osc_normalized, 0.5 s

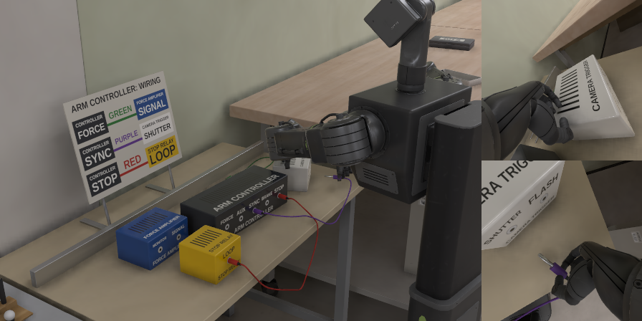R 466 -306 858, -41 57 -71, 42 -58 -70, 3, tips 15 27 90, 16 48 91, 6 38 53, -9 36 47, -18 35 42. L 611 -186 907, 12 -7 -99, -86 48 -14, 12, tips 13 -22 88, 14 -58 91, 5 -37 62, -8 -34 56, -18 -33 50. Base. Camera -688 1232 1736, 67 -63 -39, -69 -73 -1

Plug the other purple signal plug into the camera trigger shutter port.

[0.012, 0.007, -0.005, 0.000, 0.000, 0.000, 1.00, 0.006, 0.000, -0.001, 0.000, 0.004, 0.008, 0.000, 0.000, 0.000, 0.000, 0.000, 0.000, 0.000, 0.000, 0.000, 0.002, 0.000, -0.002, 0.000, 0.000, 0.000, 0.60, 0.006, 0.015, 0.013, 0.000, 0.000, 0.000, 0.000, 0.000, 0.000, 0.000, 0.000, 0.000, 0.000, 0.000, 0.000, 0.000, 0.000, 0.000]
